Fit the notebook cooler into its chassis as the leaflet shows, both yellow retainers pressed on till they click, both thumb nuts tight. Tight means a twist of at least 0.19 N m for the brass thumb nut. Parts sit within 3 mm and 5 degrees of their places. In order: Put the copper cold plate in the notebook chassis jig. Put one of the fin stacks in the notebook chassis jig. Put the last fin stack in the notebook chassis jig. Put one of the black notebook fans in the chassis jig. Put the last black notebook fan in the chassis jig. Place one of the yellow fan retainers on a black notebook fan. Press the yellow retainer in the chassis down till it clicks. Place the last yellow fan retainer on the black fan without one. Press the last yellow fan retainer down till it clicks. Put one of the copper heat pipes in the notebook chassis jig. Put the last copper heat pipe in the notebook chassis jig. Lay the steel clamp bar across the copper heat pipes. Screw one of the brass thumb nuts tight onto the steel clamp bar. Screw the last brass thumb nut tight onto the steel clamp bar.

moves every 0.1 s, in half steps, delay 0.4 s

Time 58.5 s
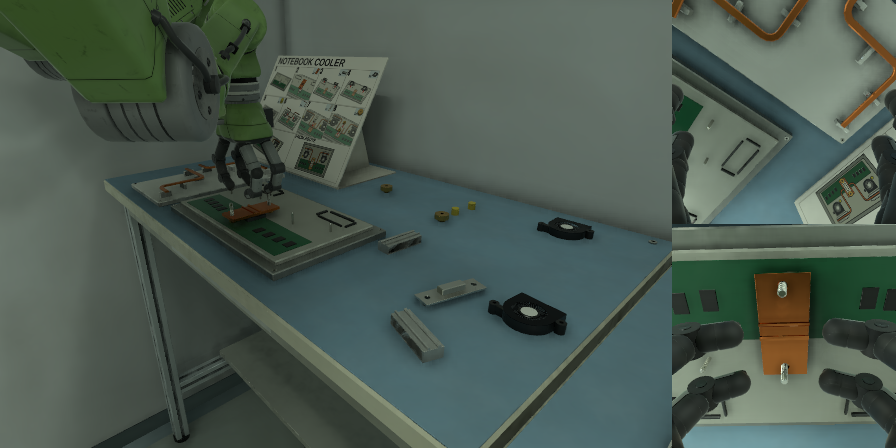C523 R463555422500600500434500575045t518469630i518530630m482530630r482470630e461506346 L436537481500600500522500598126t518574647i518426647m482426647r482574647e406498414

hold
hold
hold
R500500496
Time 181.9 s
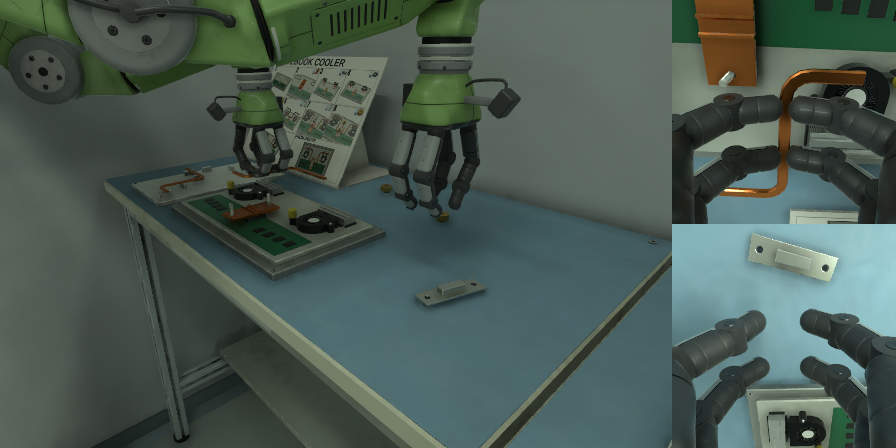C523 R530543377500600500424500435021t519481647i518519647m482519647r482481647e456492357 L468553437502600499434502575002t518510630i518491631m482491630r482510631e390506428

L512514477
L501514494
L497508501499500497500
Lt500499499m500505496r500494496
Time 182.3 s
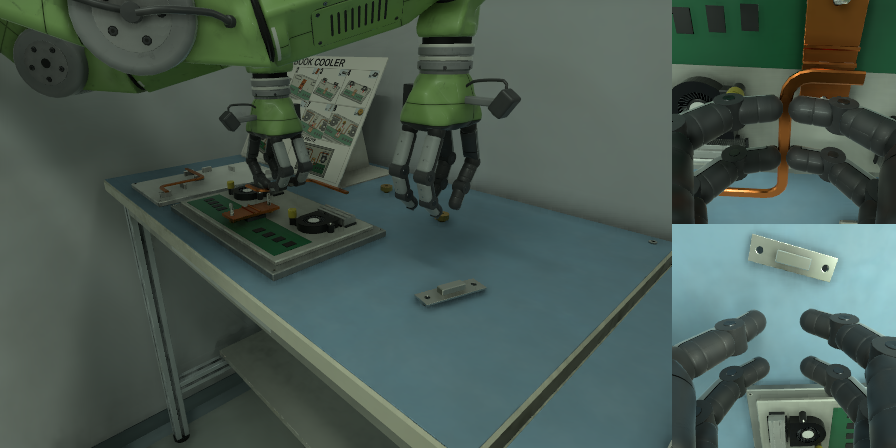C523 R530543377500600500424500435021t519481647i518519647m482519647r482481647e456492357 L476555422502600499433502575002t518510630i518491631m482491630r482510631e398503422

hold
hold
L496504498502500501500
L494510498503500503500
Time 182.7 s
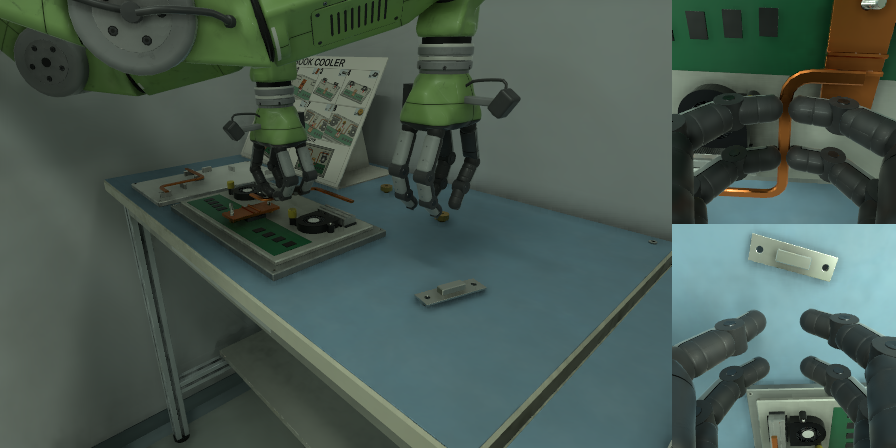C523 R530543377500600500424500435021t519481647i518519647m482519647r482481647e456492357 L478557420503600499433503575002t518510630i518491631m482491630r482510631e399503421

L496516498
L496520498
L496520500
L496518500
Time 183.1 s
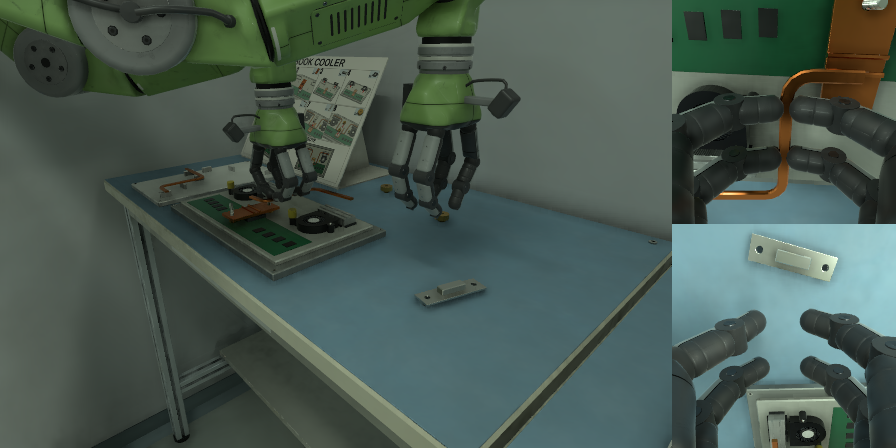C523 R530543377500600500424500435021t519481647i518519647m482519647r482481647e456492357 L477558420502600499433502575003t518510630i518492630m482491630r482510631e399503421

L497510501
L497506501i500504498
hold
hold
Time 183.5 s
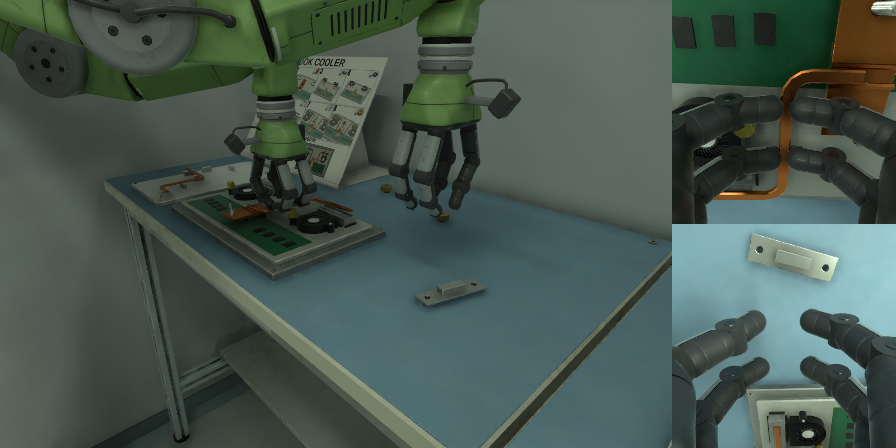C523 R530543377500600500424500435021t519481647i518519647m482519647r482481647e456492357 L477563419501600500433501575003t518510630i518492630m482491630r482510631e399503421

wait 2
Lt500499500i500503498m500504498r500495497
Li500501499m500501499r500498499
Lt500501500i500499500m500499500r500501500
Lt500502500r500502500
Lt500503500i500498500m500498500r500503500
Lt500503500i500497500m500497500r500503500
Lt500503500i500495500m500495500r500504500
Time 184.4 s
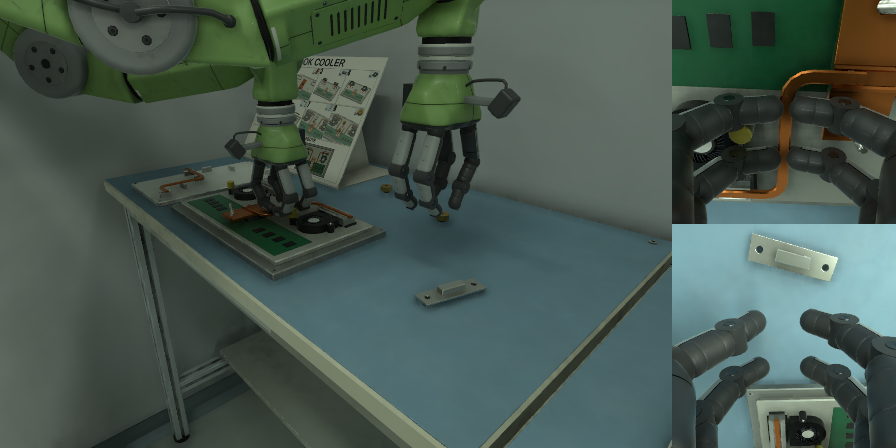C523 R530543377500600500424500435021t519481647i518519647m482519647r482481647e456492357 L477564420501600500433501575003t518510630i518491630m482491630r482510631e399504421

Li500495500
Lm500497501
Lt500501500
hold
L498490499
